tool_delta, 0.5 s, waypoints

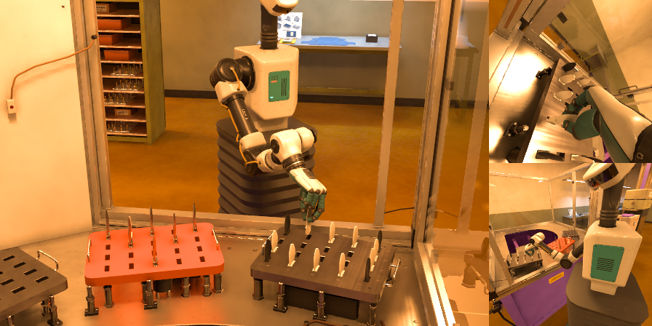R 183 722 1504, -13 95 -28, 81 -5 -58, 1, tips 14 37 124, 24 52 126, 7 54 125, -10 43 56, -22 42 51. Base. Camera 879, 0 35 94, 100 0 0

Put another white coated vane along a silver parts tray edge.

R501503512498496506499t504514496i498492497m499493497r500500500l501499501 B500500500
